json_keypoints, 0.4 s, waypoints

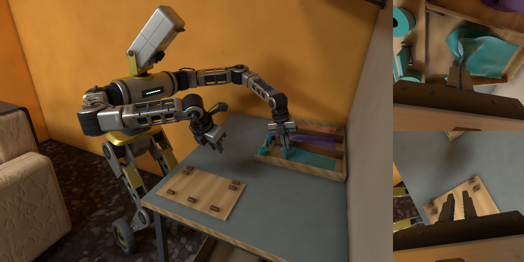R 524 -35 906, 1 53 -85, 100 -2 0, 18. L 607 335 795, 30 8 -95, 91 28 31, 3. Base. Camera 992 -586 1321, -65 63 -44, 70 72 -1
{"right": {"points": [523.2, -98.5, 1008.2, 504.9, -34.6, 906.5, 542.8, -35.2, 906.3]}, "left": {"points": [571.2, 325.3, 909.0, 617.5, 338.3, 798.5, 596.2, 331.6, 791.2]}, "base": [0.0, 0.0, 0.000]}

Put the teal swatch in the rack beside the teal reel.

{"right": {"points": [523.2, -98.5, 1008.0, 504.9, -34.6, 906.3, 542.8, -35.2, 906.2]}, "left": {"points": [571.5, 323.7, 905.1, 615.1, 336.3, 793.3, 591.7, 329.0, 786.3]}}
